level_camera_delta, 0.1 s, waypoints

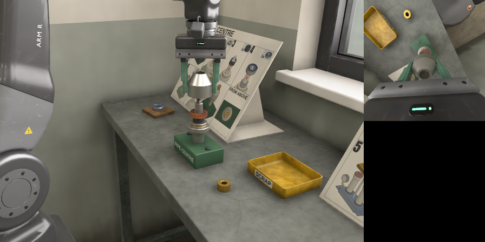R 42 244 776, 0 100 0, -100 0 5, 58. Base. Camera 425, 0 39 92, 100 0 0

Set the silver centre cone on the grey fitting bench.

R500488500500500500490 B500500500
